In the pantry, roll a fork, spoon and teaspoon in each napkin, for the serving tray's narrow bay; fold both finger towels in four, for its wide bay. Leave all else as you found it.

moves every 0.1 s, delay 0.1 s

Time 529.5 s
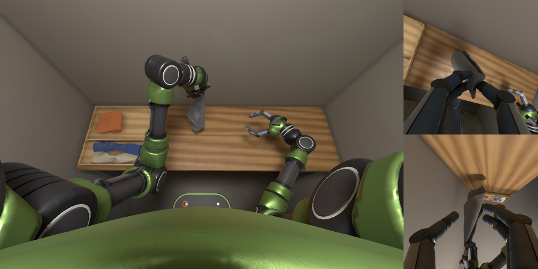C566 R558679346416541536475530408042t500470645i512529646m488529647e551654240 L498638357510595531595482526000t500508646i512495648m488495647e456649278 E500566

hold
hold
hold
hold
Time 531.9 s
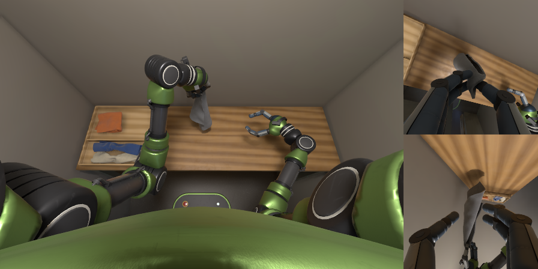C566 R558679346416541536475530408042t500470645i512529646m488529647e551654240 L498638357510595531595482526000t500508646i512495648m488495647e456649278 E500566

hold
hold
hold
hold
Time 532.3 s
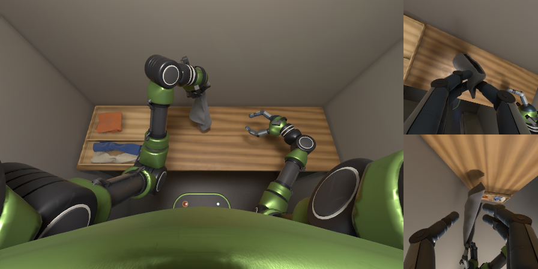C566 R558679346416541536475530408042t500470645i512529646m488529647e551654240 L498638357510595531595482526000t500508646i512495648m488495647e456649278 E500566

hold
hold
hold
hold
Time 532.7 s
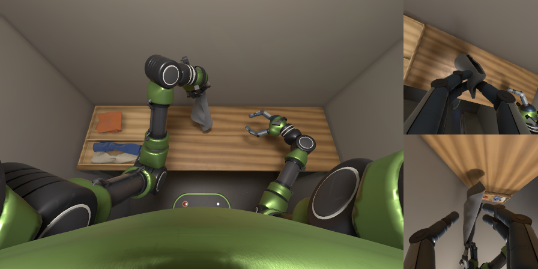C566 R558679346416541536475530408042t500470645i512529646m488529647e551654240 L498638357510595531595482526000t500508646i512495648m488495647e456649278 E500566

hold
hold
hold
hold
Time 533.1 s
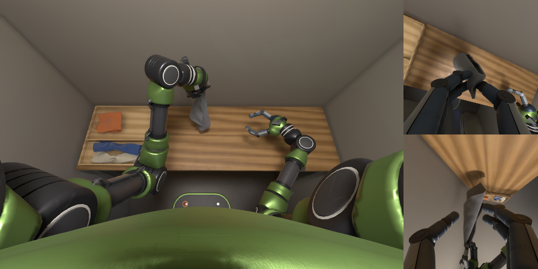C566 R558679346416541536475530408042t500470645i512529646m488529647e551654240 L498638357510595531595482526000t500508646i512495648m488495647e456649278 E500566

hold
hold
hold
hold
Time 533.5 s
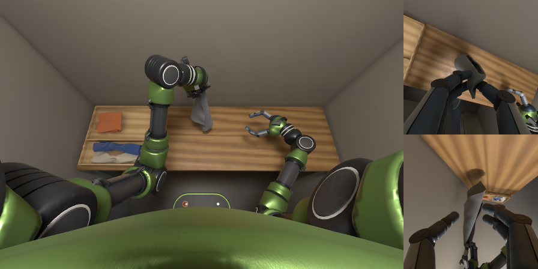C566 R558679346416541536475530408042t500470645i512529646m488529647e551654240 L498638357510595531595482526000t500508646i512495648m488495647e456649278 E500566

hold
hold
hold
hold
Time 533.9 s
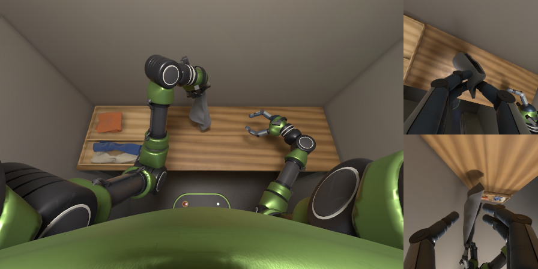C566 R558679346416541536475530408042t500470645i512529646m488529647e551654240 L498638357510595531595482526000t500508646i512495648m488495647e456649278 E500566

hold
hold
hold
hold
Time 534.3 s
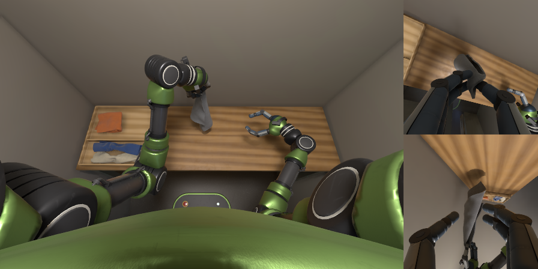C566 R558679346416541536475530408042t500470645i512529646m488529647e551654240 L498638357510595531595482526000t500508646i512495648m488495647e456649278 E500566

hold
hold
hold
hold
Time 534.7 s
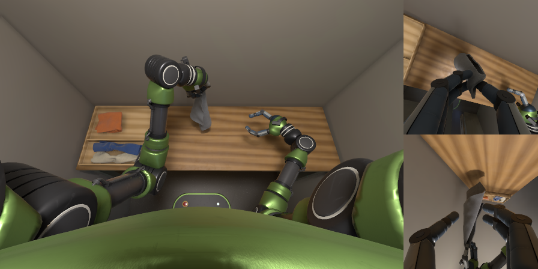C566 R558679346416541536475530408042t500470645i512529646m488529647e551654240 L498638357510595531595482526000t500508646i512495648m488495647e456649278 E500566

hold
L500500499498500499500
L500500499496500498500
L500500499492500497500
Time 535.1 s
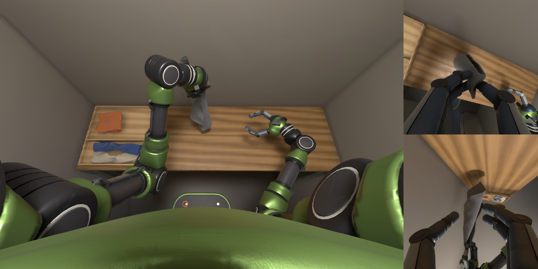C566 R558679346416541536475530408042t500470645i512529646m488529647e551654240 L498638357510595530595482526000t500508646i512495648m488495647e456649278 E500566

L499500499490500496500
L499500499488499496500
L500500499487499496500
L500500499487499496500
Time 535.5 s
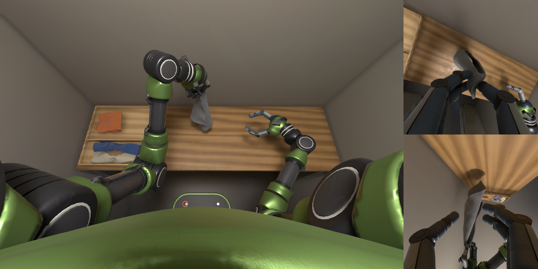C566 R558679346416541536475530408042t500470645i512529646m488529647e551654240 L498638357514597521594481528000t500508646i512495648m488496647e456648281 E500566

L500500499486500495500
L500500499487500495500
L499501498487500495500
L499501499487500495500
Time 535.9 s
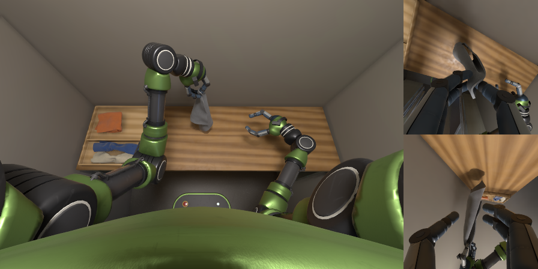C566 R558679346416541536475530408042t500470645i512529646m488529647e551654240 L498639357518598507593481532000t500508646i512495648m488496647e456646286 E500566

L500501498487500496500
L500501499486500496500
L500500499487499496500
L499501499487499495500
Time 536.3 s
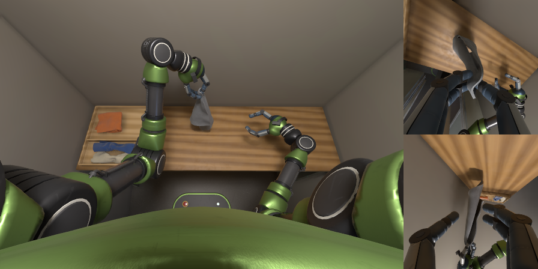C566 R558679346416541536475530408042t500470645i512529646m488529647e551654240 L499639356523597493592481534000t500508646i512495648m488496647e455644290 E500566

L500501499487499495500
L500501498487500495500
L500500498486500496500
L500500498486500496500
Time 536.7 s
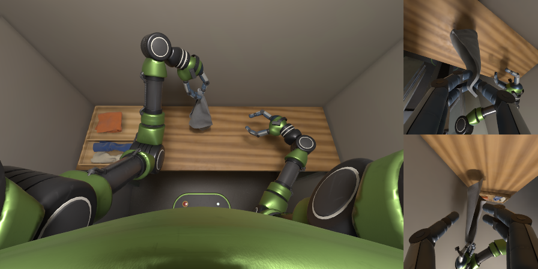C566 R558679346416541536475530408042t500470645i512529646m488529647e551654240 L499639356528594479591482538000t500508646i512495648m488496647e454642293 E500566

L500500499487499496500
L500500499489499496500
L500500498491499497500
hold
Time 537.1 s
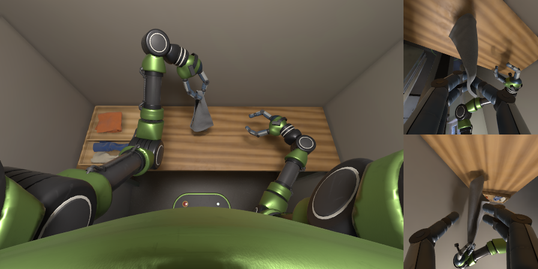C566 R558679346416541536475530408042t500470645i512529646m488529647e551654240 L499640356532589466590484541000t500508646i512495648m488496647e454641296 E500566

hold
hold
hold
hold
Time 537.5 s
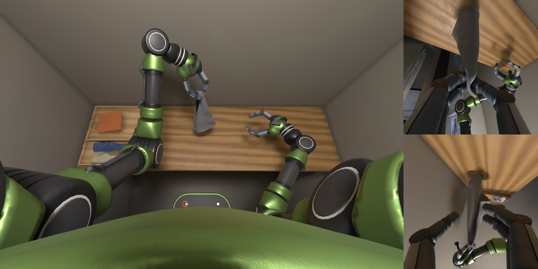C566 R558679346416541536475530408042t500470645i512529646m488529647e551654240 L499640355533586462589484542000t500508646i512495648m488496647e454640297 E500566

hold
L499500499
hold
hold
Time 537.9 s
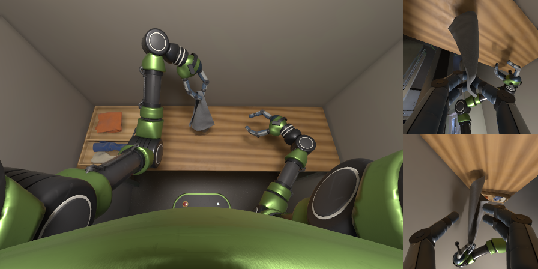C566 R558679346416541536475530408042t500470645i512529646m488529647e551654240 L499640355533586462589484542000t500508646i512495648m488496647e454640297 E500566

hold
hold
hold
hold
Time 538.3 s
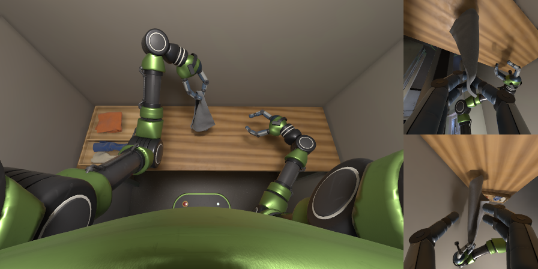C566 R558679346416541536475530408042t500470645i512529646m488529647e551654240 L499640355533586462589484542000t500508646i512495648m488496647e454640297 E500566

hold
hold
hold
hold
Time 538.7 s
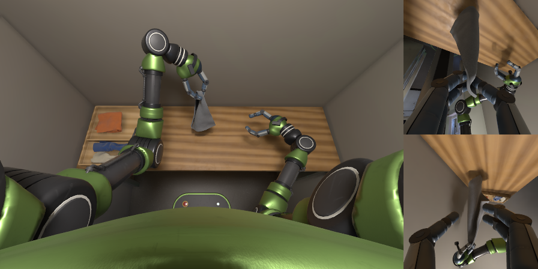C566 R558679346416541536475530408042t500470645i512529646m488529647e551654240 L499640355533586462589484542000t500508646i512495648m488496647e454640297 E500566

hold
hold
hold
hold
